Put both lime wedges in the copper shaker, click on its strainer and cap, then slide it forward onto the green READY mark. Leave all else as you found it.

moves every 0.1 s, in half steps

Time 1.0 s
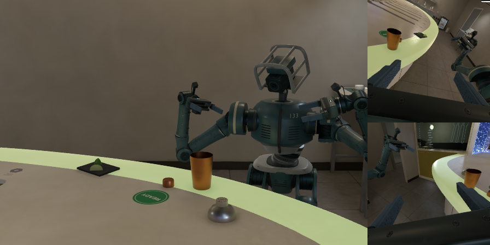C513 R534598721553514416419480445110e503663781 L617589657405525520515482597110e702637671

hold
R500496500 L500496500
R500488500e500488500 L500488500e500488500
R500476500e502476500 L500478500e500476500
R500466500e502466500 L500466500e500466502
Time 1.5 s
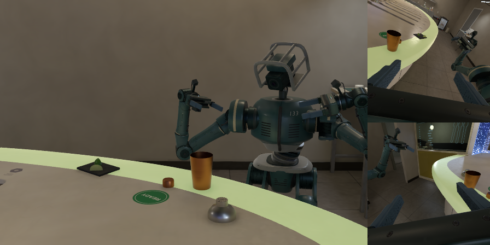C513 R534594721553514416419480445110e503660781 L617585657405525520515482597110e702634671

R500458500e498458500 L500458500e500458500
R500448500e492448501 L500448500e497450496
R500452500e494452501 L500452500e498454498
R500460500e500460500 L500460500e500460500
R500462500e502462500 L500462500e500462500
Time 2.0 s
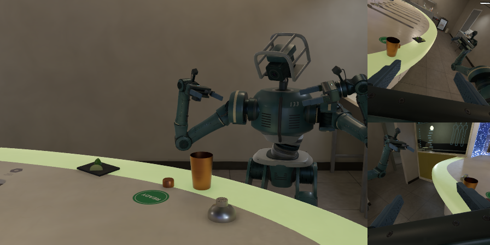C513 R534581721553514416419480445110e502647781 L617572657405525520515482597110e701622671

R500460500e500460500 L500458500e500460500
R500462500e502462500 L500462502e500462500
R500460500e502462500 L500462500e500460500
R500456500e500456500 L500456500e500456500
R500456500e500456500 L500456500e500456500
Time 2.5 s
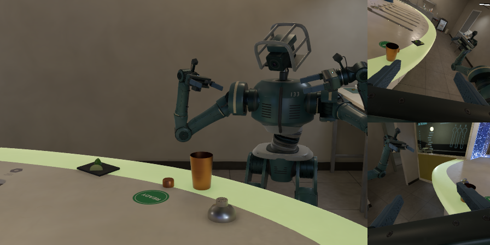C513 R534569721553514416419480445110e502636781 L617560657405525520515482597110e701610671

R500456500e500458500 L500456500e500456500
R500458500e500458500 L500458500e500456500
R500460500e500460500 L500458500e500458500
R500462500e502462500 L500462500e500462500
R500460500e502460500 L500460500e500460500
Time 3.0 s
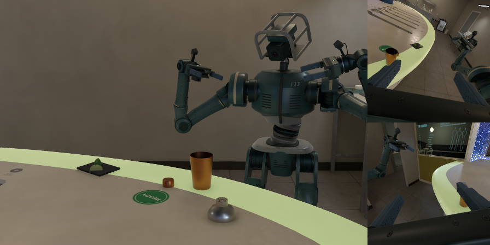C513 R534558721553514416419480445110e502624781 L617549657405525520515482597110e701598671

R500462500e504464499 L500462500e502462502
R500472500e508472499 L500472500e505468503
R500484500e506484499 L500484500e505482503
hold
hold
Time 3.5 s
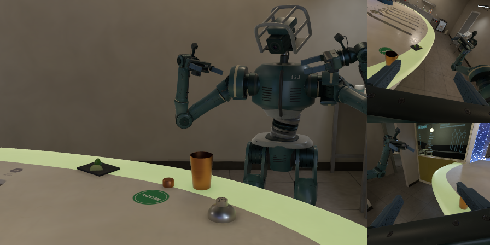C513 R534553721553514416419480445110e504618781 L617544657405525520515482597110e702592671

hold
hold
R500498500
B501499498
B508495491
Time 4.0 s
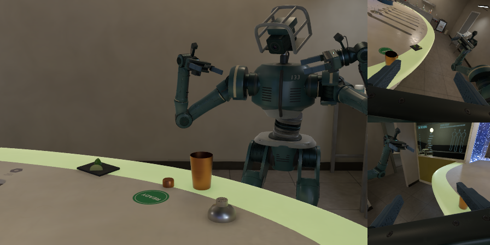C513 R534553721552514416418480446110e503618781 L616544657405525520516482597110e701592671

B520489479
B532482466
B542476455
B548472448
B551470444
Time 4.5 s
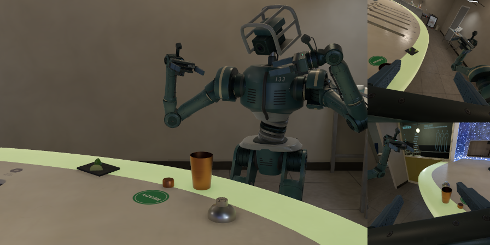C513 R509553721539514409411480459110e490618784 L580544644410525535531482593110e671592648

B550470444
B547471447
B541475454
B533481464
B522488475
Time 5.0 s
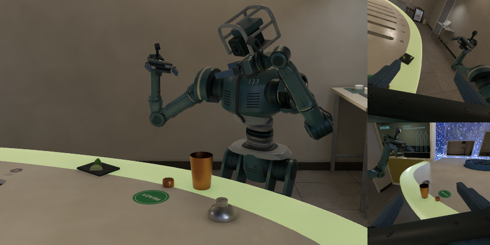C513 R480553725522514404405481475110e472618792 L537544637417526550547482587110e625592624

B510495488
hold
hold
hold
hold
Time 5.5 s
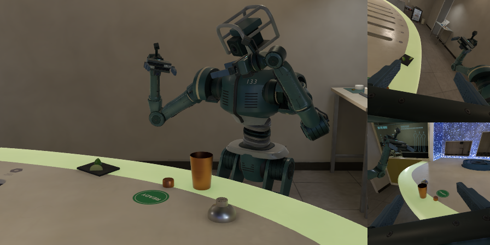C513 R480553726521514403405480476110e471618793 L536544637418525551548482586110e620592622

hold
hold
R487514492504500501460 L500516484499494496460
R471530484510498501460 L497536464497488490460
R456546474516498502460 L494554444496482484460
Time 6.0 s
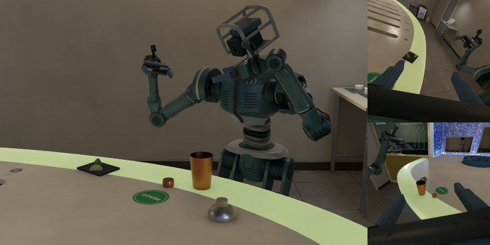C513 R476557723522519404405481474096e471619793 L535549632416530545541481589092e622592622

R443560468519498503460 L494568430495478480461
R436566465521498503460 L495576422495476479500
R434568463523498503464 L493578420495474479500
R432568463523498503500 L495578420495474479500
R432568465523498503500 L497578420495472479500
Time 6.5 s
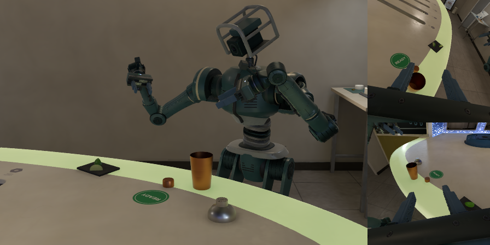C513 R458576713524539411407485468051e471617795 L533570611416549523515480597058e628593623

R434568465523498503500 L497576420495472479500
R432566463523498505500 L495576422493474479500
R430566463523500505500 L497576422493474477500
R432566465523500503500e475470479 L497578420495474477500
R432566465523498503500e475476465 L497576420495474479500
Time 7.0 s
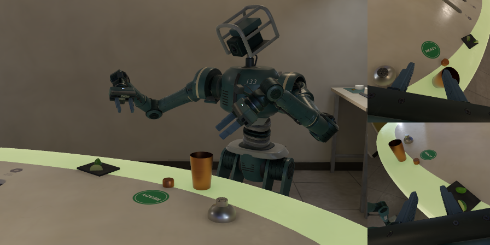C513 R440596703525558423408490462046e465608793 L533592589426567501487485598058e628593622

R430566465523498505500e475480455 L499576421493474479500
R430566465523500505500 L499576421493472479500
R432566465523500503500 L499574421495472479500
R430566465521498503500 L497572426495474479500
R430566465521498503500 L498566432493476481500
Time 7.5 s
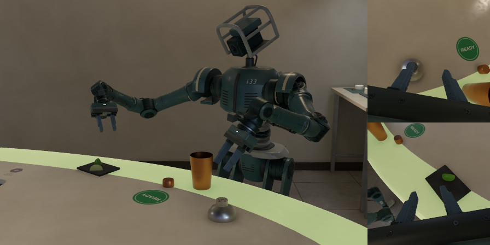C513 R422615694526574438410496457046e459604777 L533613568444580480461495592058e620593622

R434562465521500505500 L500550445494482485500
R441556468519500505500 L501534464497488490500
R454542474515500504500 L499516482
R467528482510500503500 L499504494500498498500
R482512490
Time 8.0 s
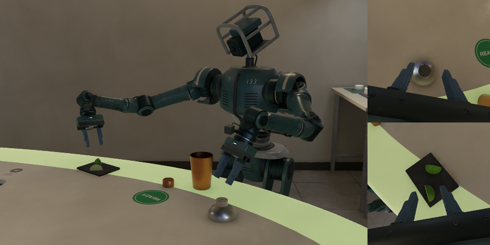C513 R409628688525583450410500455046e456596758 L533619560451583475454500589058e614592622

hold
hold
hold
hold
hold
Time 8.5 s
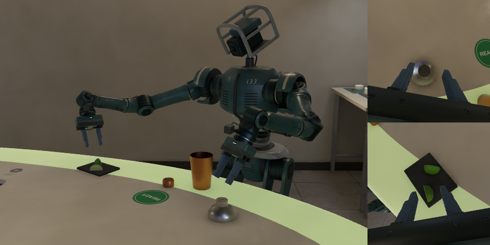C513 R409627687524583450410500456046e456596757 L533619561451583475454500589058e614592622

R503518495
R507538491502502500500
R508556489
R507562491500502500500
R503554495
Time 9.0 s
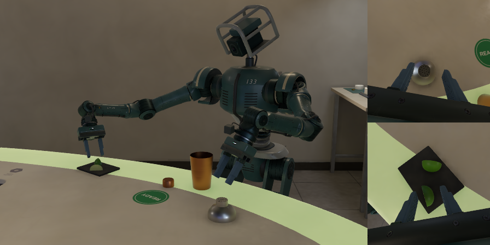C513 R411640685524583450410500457046e458601757 L533619561451583475454500589058e614592622

R500538498
R500520498
hold
hold
R500500502500500500462
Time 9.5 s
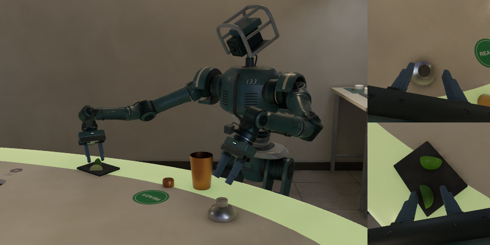C513 R411644685524583450410500457046e458602757 L533619561451583475454500589058e614592622

hold
hold
hold
hold
hold
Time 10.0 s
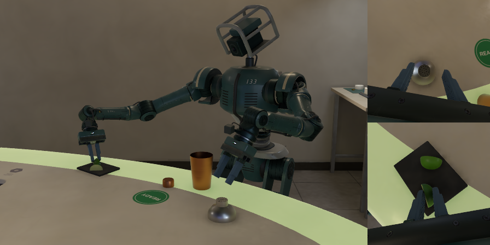C513 R411644685524583450410500457017e458602757 L533619561451583475454500589058e614592622

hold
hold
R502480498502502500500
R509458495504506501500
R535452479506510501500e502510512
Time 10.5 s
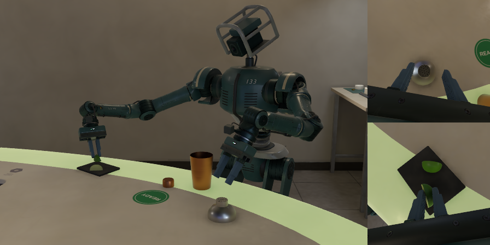C513 R413638684522584451408500460016e458602758 L533619561451583475454500589058e614592622

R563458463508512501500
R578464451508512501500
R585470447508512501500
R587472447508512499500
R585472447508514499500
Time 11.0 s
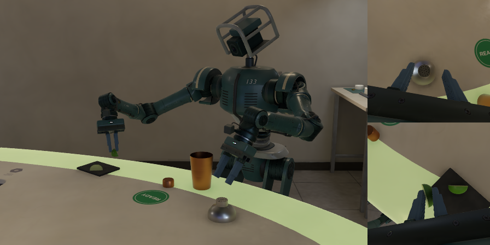C513 R435628671515588455404502472016e460606758 L533619561451583475454500589058e614592622

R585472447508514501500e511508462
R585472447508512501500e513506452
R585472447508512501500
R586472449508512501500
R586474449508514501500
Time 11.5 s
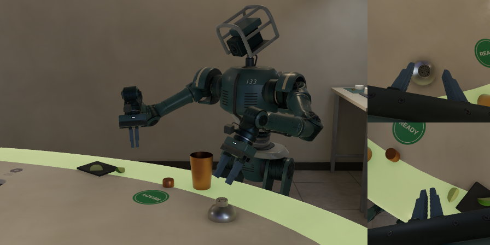C513 R458620656508592461401502484007e463606744 L533619561451583475454500589058e614592622

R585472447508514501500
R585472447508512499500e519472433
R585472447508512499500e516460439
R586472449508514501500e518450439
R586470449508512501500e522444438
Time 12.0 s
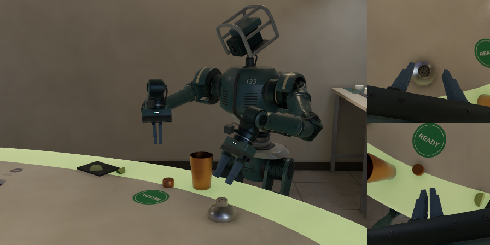C513 R482613642503595468400502497007e468597727 L533619561451583475454500589058e614592622

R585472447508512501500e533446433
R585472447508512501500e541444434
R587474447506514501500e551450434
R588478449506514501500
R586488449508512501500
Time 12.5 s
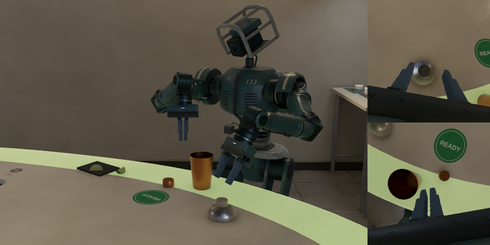C513 R506606627498597476400501509007e481583708 L533619561451583475454500589058e614592622

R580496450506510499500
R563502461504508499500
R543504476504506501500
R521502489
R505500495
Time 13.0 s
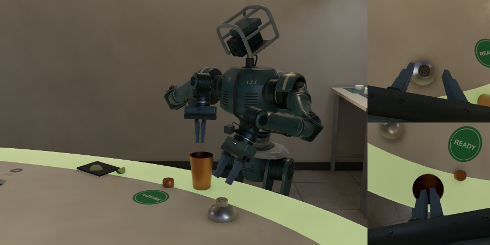C513 R519606620496598480401499515007e496577698 L533619561451583475454500589058e614592622

hold
hold
R480506513498502500540
R457510526494506501540
R435516540492508501539
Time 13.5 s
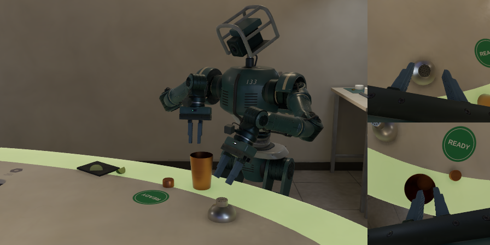C513 R513608624495597477402499518024e491580701 L533619561451583475454500589058e614592622

R420520548492508501500
R413522553492510503500e430540562
R411522555492510503500
R409522555492510503500
R409522553492510503500
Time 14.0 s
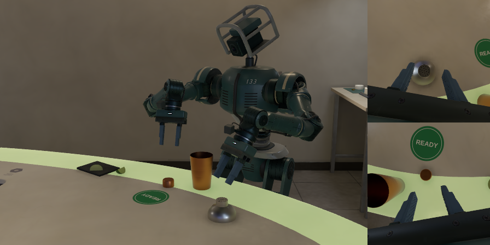C513 R488614638490595470404499527050e472590719 L533619561451583475454500589058e614592622

R409524553492510503500
R411526553492510501500
R411528555492510501500
R411530553492510503500
R413532553492510503500
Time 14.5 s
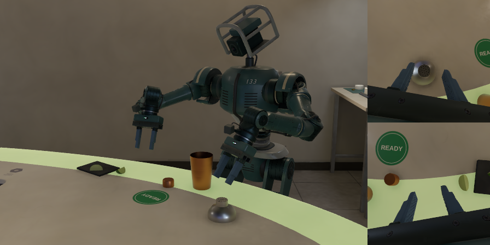C513 R463621653485592463407499536050e460596741 L533619561451583475454500589058e614592622

R415534553492510503500
R416536550490510503500
R422536545490508503500
R439530537494506503500
R459520524496504503500
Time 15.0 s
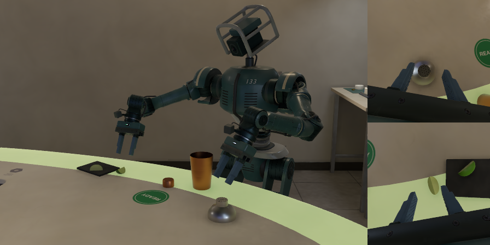C513 R443630665480588458410500543050e457599761 L533619561451583475454500589058e614592622

R479510511
R494504503500502500500
hold
hold
R500500500
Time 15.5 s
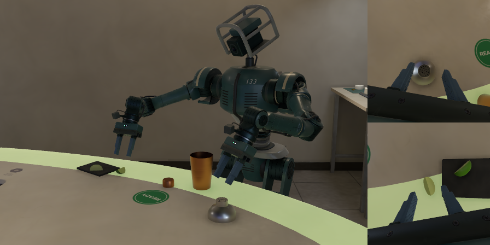C513 R442631666479588458410500544050e457599763 L533619561451583475454500589058e614592622

hold
R497510494500498500493
R494526487500496500500
R493548479500494500500
R490562475500494500500
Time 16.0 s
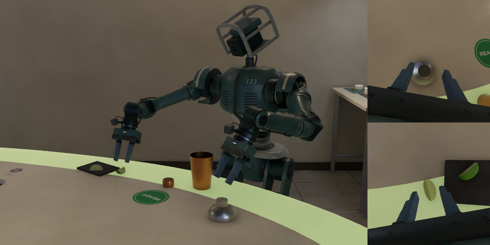C513 R440639663481588457409500541043e458601761 L533619561451583475454500589058e614592622

R491562481500496500500
R496550488
R499530496
R500512500
hold
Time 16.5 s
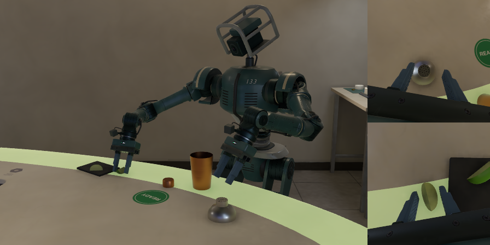C513 R440648661481588457408500540043e459605759 L533619561451583475454500589058e614592622

hold
R500504500500500500465
hold
hold
hold
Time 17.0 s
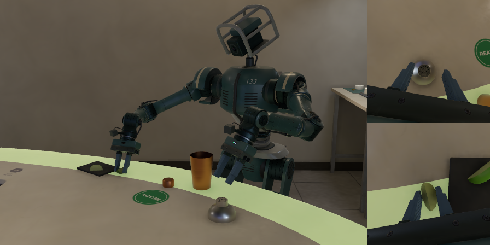C513 R440648661481588457408500540028e459605759 L533619561451583475454500589058e614592622

R498504500
hold
hold
hold
R500482500502498500500
